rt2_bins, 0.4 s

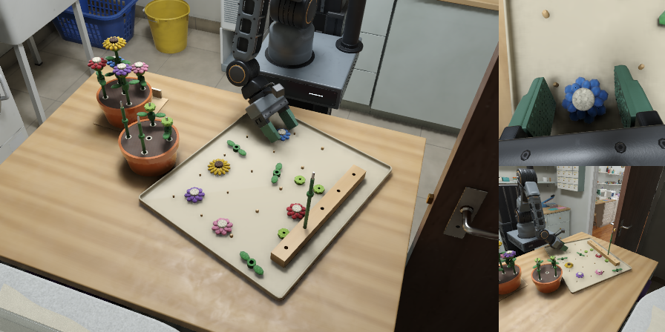R 416 89 28, 29 72 -63, 92 -38 0, 62. Base. Camera 1383 331 898, -66 -23 -71, -34 94 2

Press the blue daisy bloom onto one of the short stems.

0 128 128 128 128 128 128 164 128 128 128
